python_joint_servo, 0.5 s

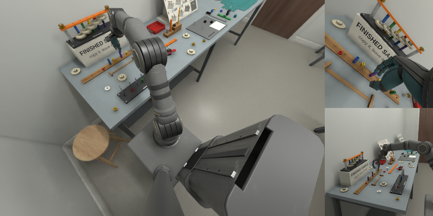R joints 27 31 11 71 5 44 -17, 610 -150 116, -1 1 -100, 100 -7 -1, 24, tips 13 21 105, 20 57 105, 6 58 105. Torso joints 420. Base. Camera -17 113 551, 31 -32 -90, -72 -69 0
arm.servo_j([0.469, 0.533, 0.195, 1.232, 0.085, 0.770, -0.297])
arm.gripper.move(0.024)
arm.move_thumb(0.013, 0.021, 0.105)
arm.move_index(0.020, 0.057, 0.105)
arm.move_middle(0.006, 0.058, 0.105)
torso.move(0.420)
base.move(0.000, 0.000, 0.000)

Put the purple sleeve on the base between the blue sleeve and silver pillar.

arm.servo_j([0.382, 0.836, 0.117, 0.848, 0.016, 0.826, -0.168])
base.move(0.000, 0.000, -0.001)
